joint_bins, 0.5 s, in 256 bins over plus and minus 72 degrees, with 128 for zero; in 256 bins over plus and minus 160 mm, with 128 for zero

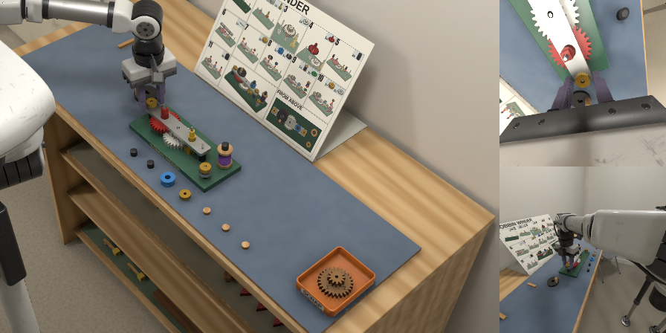R joints -74 104 91 120 78 82 -120, 649 97 75, 0 0 -100, -97 25 0, 35. Torso joints 595. Base. Camera -184 -929 1235, 53 45 -72, 69 -72 5

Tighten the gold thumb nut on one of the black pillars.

128 133 131 128 125 123 64 81 129 128 128 128
